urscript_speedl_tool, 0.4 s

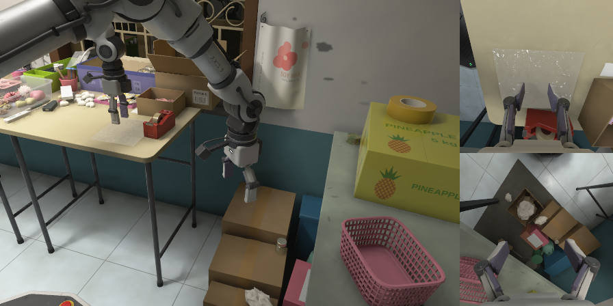R 40 468 635, 0 100 0, -47 0 88, 96. L -343 453 988, 0 100 -1, 24 0 97, 44. Camera 1253, 2 50 86, 100 -4 0

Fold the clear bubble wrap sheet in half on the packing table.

speedl(in_tool([0.000, 0.000, 0.000, 0.00, 0.00, 0.00]), a=5) # right
rq_move(0) # right
speedl(in_tool([-0.024, 0.005, 0.064, -0.01, 0.02, 0.01]), a=5) # left
rq_move(139) # left
